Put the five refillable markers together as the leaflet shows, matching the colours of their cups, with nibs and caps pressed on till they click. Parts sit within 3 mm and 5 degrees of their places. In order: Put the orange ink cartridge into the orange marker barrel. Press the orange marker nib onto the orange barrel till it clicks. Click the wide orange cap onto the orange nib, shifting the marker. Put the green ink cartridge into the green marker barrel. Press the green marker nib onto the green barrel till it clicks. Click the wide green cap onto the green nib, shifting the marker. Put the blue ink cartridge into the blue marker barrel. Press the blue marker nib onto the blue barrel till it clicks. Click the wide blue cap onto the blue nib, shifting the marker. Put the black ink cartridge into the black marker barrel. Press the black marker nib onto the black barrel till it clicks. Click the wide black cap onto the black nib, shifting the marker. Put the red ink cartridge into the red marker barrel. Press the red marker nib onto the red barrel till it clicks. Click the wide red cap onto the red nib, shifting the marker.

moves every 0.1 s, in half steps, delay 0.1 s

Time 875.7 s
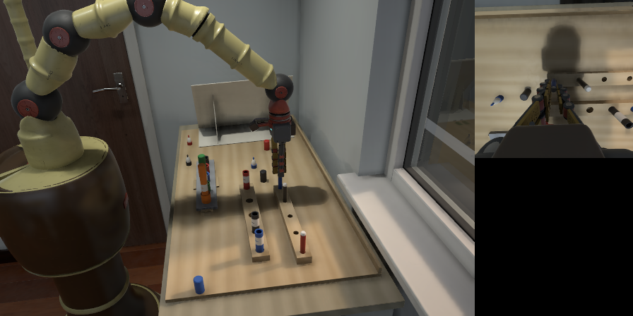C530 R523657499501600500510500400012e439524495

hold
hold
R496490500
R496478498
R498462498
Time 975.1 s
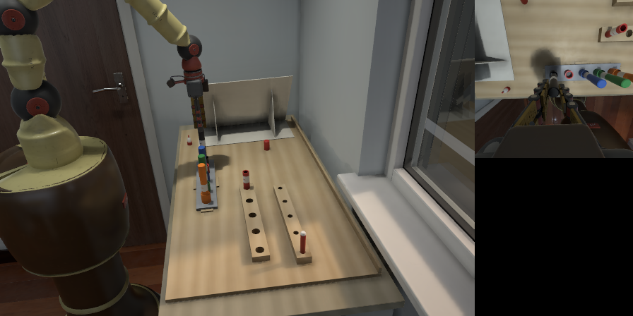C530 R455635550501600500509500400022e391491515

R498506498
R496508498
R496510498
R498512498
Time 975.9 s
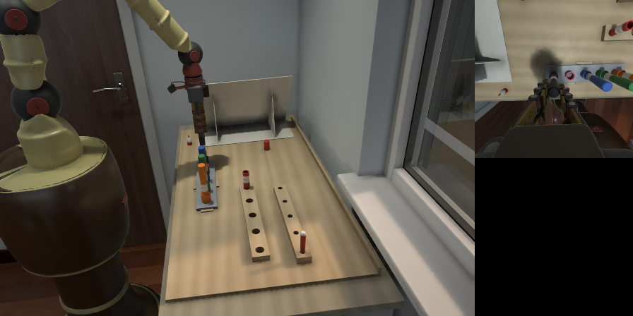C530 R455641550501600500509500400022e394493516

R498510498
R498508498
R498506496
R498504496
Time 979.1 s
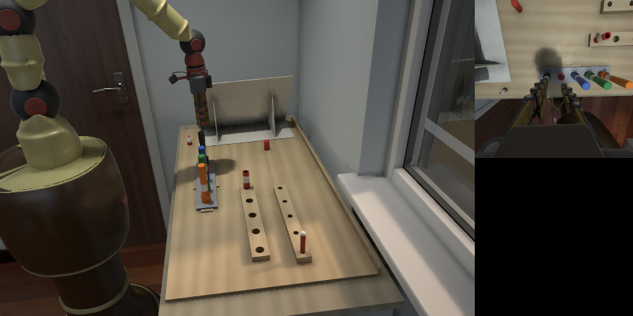C530 R461629541501600501509500400034e390489510

R545504416
R545506418
R545504418
R545504418
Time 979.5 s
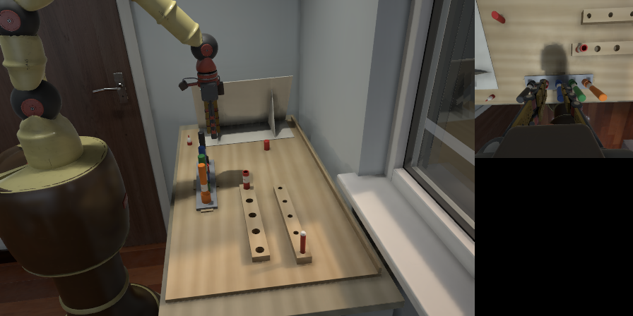C530 R471631524500600501509501400034e396490505

R547502418
R545504418
R545502418
R545502420
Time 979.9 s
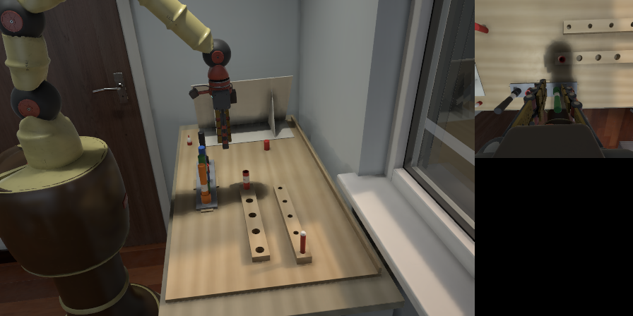C530 R481632508500600501509501400034e402493498

R545502420
R543506418
R543504416
R545504416
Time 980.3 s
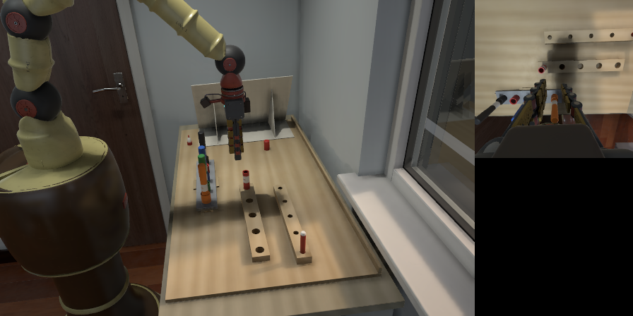C530 R490633491500600501509501400034e409496492

R545502418
R545504420
R545504422
R547504420
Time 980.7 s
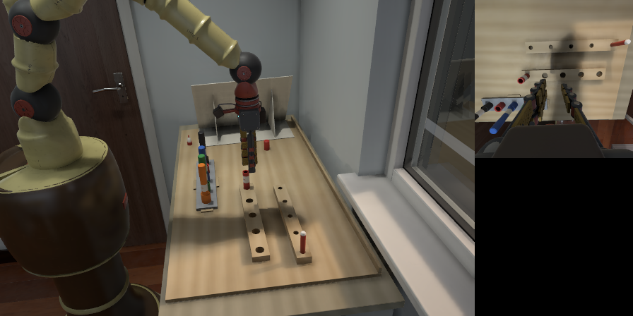C530 R500634474500600501509501400034e417501484

R547504420
R545504422
R543504422
R543502422
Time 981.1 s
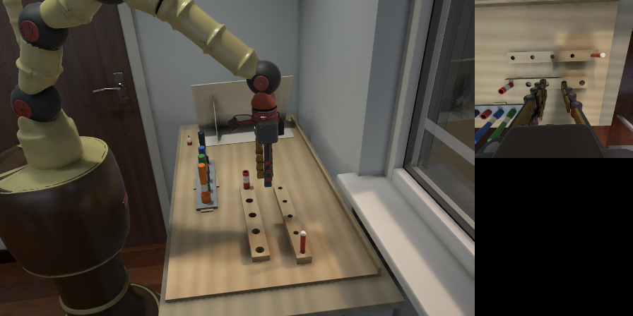C530 R511636457500600501509501400034e424508476

R545502422
R547502420
R545504420
R543508422
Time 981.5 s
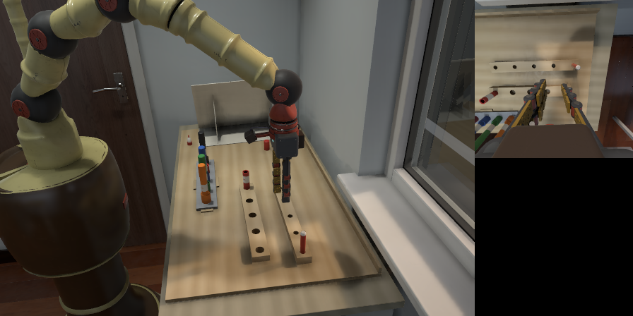C530 R521637440500600501509501400034e431517467

R539522429
R532540441
R521554463
R511558482
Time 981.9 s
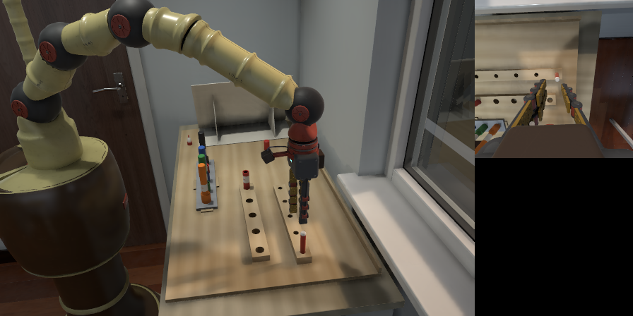C530 R529644425500600501509501400034e439529459

R500554496
R496542500
R496530502
R498518502
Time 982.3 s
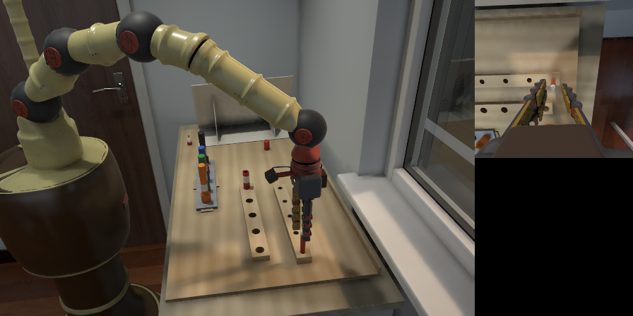C530 R530655424500600500509500400034e442537457

R498508502
hold
hold
hold
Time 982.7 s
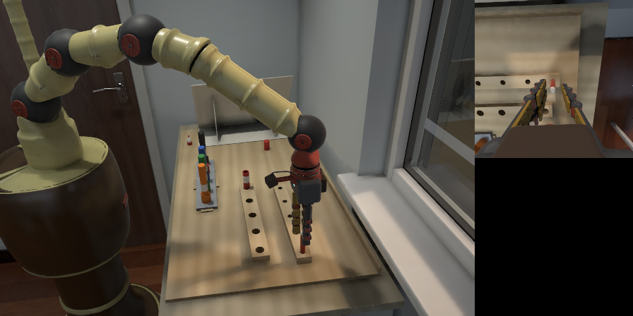C530 R530657424501600500509500400034e443539456

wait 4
R498496504
R498496506
hold
R496494504
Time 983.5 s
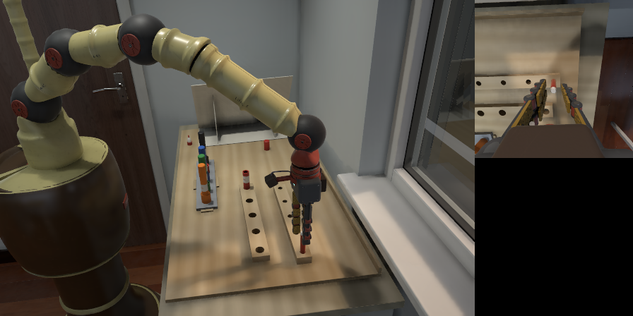C530 R530657424501600500509500400034e443538457

hold
hold
R498496502500500500475
hold
hold
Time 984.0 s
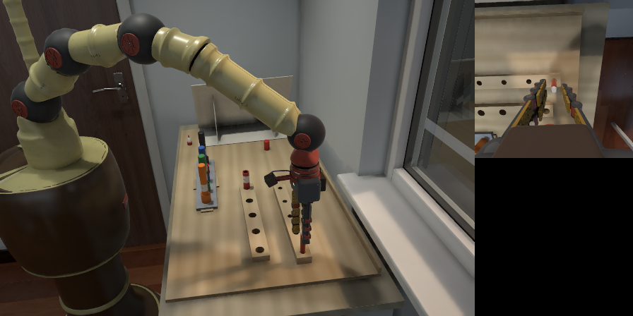C530 R530657424501600500509500400034e442538457

hold
hold
hold
hold
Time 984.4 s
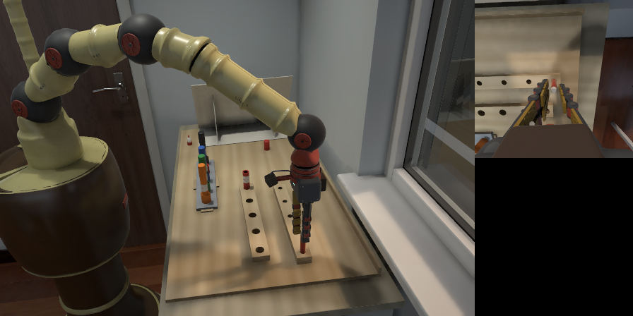C530 R530657424501600500509500400019e443538457

R498496502500500500495
hold
R498496502500500500495
hold
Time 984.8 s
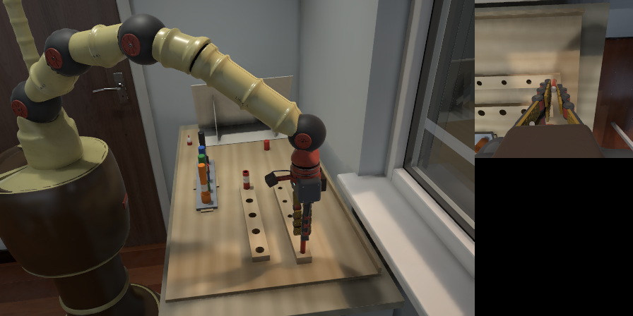C530 R530657424500600500509500400012e443538457

R496496502
hold
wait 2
R498488502
R498476502
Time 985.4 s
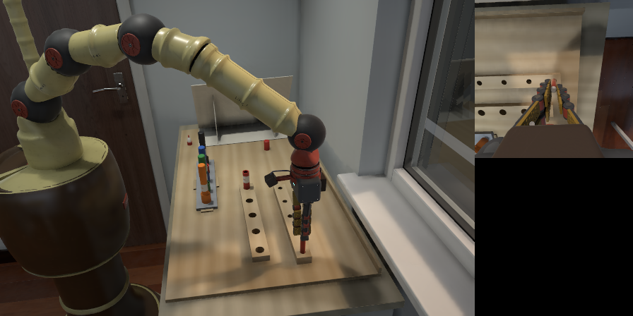C530 R530657424500600500509500400012e443538457

R498460502
R496448502
R496430502
R498416502
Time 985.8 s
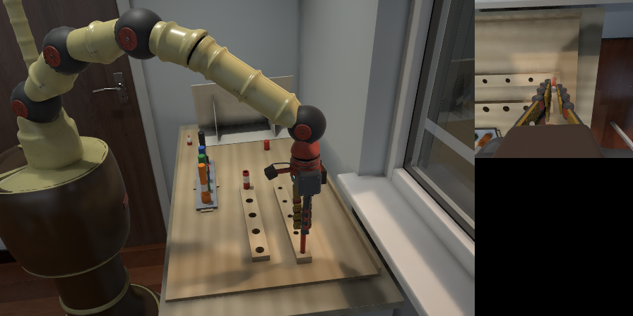C530 R529649424501600500509500400012e440532458

R496408508
R489416520500500500500
R478444547
R467472573
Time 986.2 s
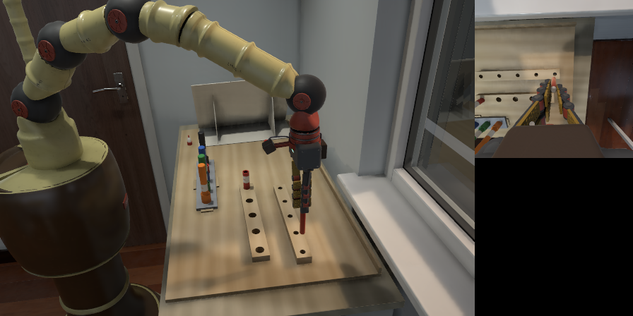C530 R529634426501600500509500400012e437525460

R461494589
R461494589
R461496589
R461496587
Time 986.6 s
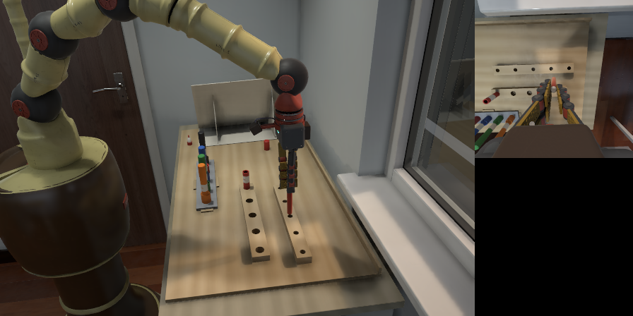C530 R522631442501600500509499400012e431515468

R459496587
R459496589
R461496589
R461496589
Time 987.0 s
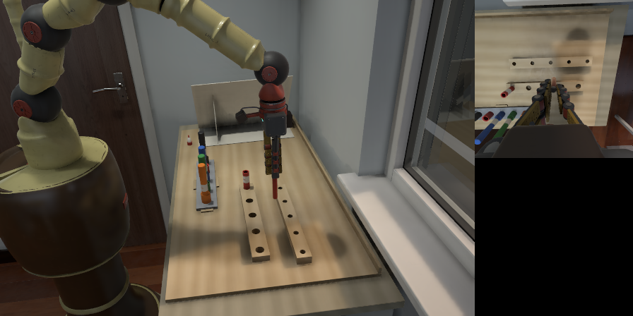C530 R513631463501600500509499400012e423506479

R461496589
R461496587
R459498587
R461496585
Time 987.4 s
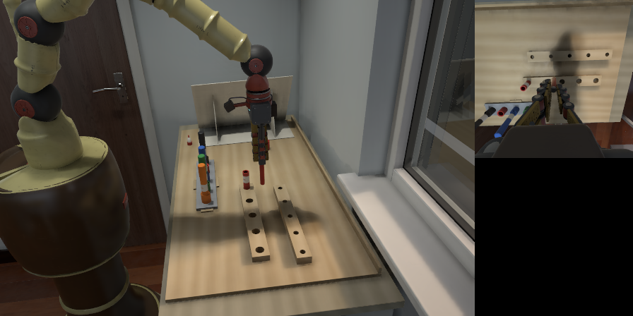C530 R506631479501600499509499400012e419502486

R463498581
R465498575
R470502563
R474504549
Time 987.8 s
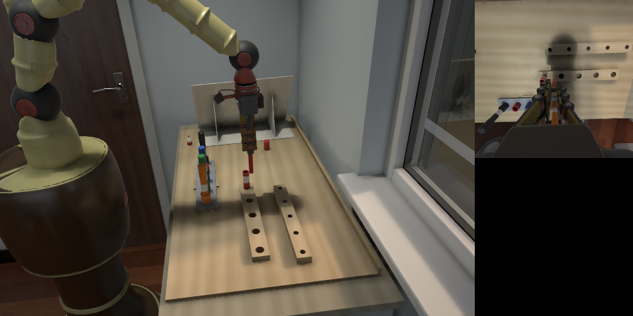C530 R499631496501600499509499400012e414499493

R481510531
R489508518
R494504506
hold
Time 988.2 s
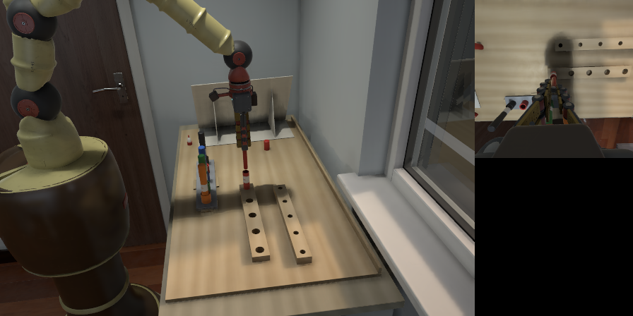C530 R495633504501600500509500400012e413498497

hold
hold
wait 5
R498498496
hold
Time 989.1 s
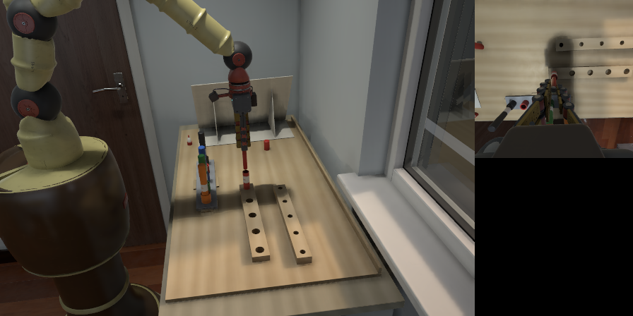C530 R495633504501600500509500400012e413498497

R498498496
hold
hold
R498498498
R498502498
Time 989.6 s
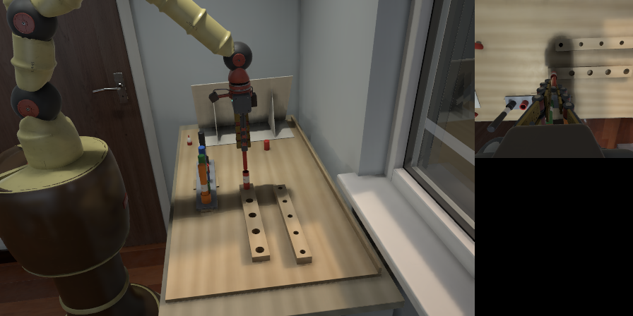C530 R495634504501600500509500400012e413499497

R498506498
R498506498
R498506498
R498508498
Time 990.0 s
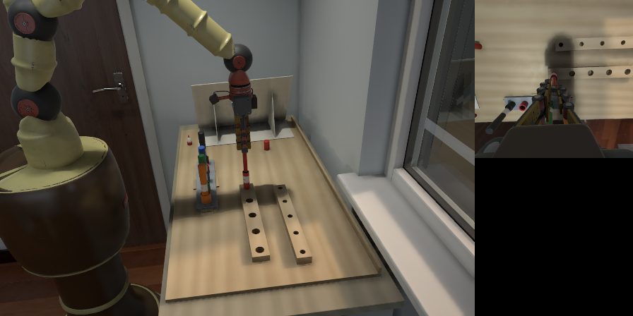C530 R495635504501600500509500400012e414499497

R498512498
R498514498
R498516498
R498520498
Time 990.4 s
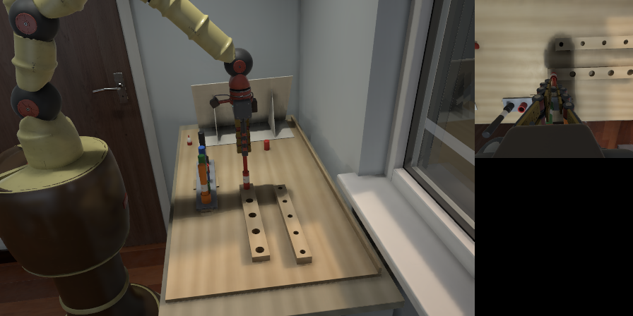C530 R495639504501600500509500400012e416501497

R498524498
R498528498
R498530498
R496532498
